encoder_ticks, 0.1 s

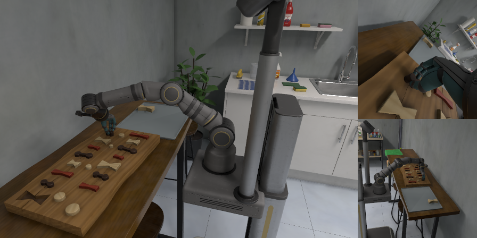R joints -6 45 19 59 -49 95 121, 564 34 56, 4 -4 -100, -8 -100 4, 9, tips 12 30 104, 20 52 104, 6 51 105. Torso joints 590. Base. Camera -6 864 580, 25 -87 -43, -96 -28 1
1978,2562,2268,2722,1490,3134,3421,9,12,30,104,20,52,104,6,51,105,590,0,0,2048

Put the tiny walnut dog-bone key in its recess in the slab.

1972,2601,2266,2658,1494,3175,3376,0,13,42,100,19,45,102,5,45,102,590,0,0,2048
